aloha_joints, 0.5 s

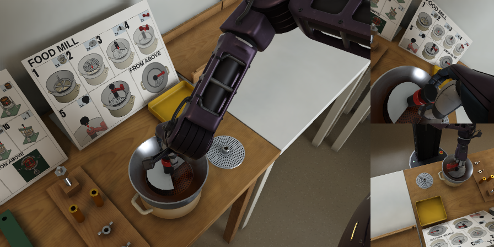R joints 83 16 -125 105 42 -80 135, 462 -42 203, -2 0 -100, 89 -45 -2, 47, tips 13 10 105, 20 69 106, 5 69 106, -8 33 55, -18 33 50. Torso joints 916. Base. Camera 189 223 804, 39 -47 -79, -77 -64 0
[1.452, 0.273, -2.185, 1.825, 0.739, -1.398, 2.351, 0.58, 0.013, 0.010, 0.105, 0.020, 0.069, 0.106, 0.005, 0.069, 0.106, -0.008, 0.033, 0.055, -0.018, 0.033, 0.050, 0.916, 0.000, 0.000, 0.000]

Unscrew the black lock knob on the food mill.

[1.559, -0.013, -2.347, 1.497, 1.389, -1.411, 2.858, 0.58, 0.012, 0.009, 0.105, 0.019, 0.069, 0.106, 0.005, 0.069, 0.106, -0.008, 0.033, 0.055, -0.018, 0.033, 0.050, 0.918, 0.000, 0.000, 0.000]
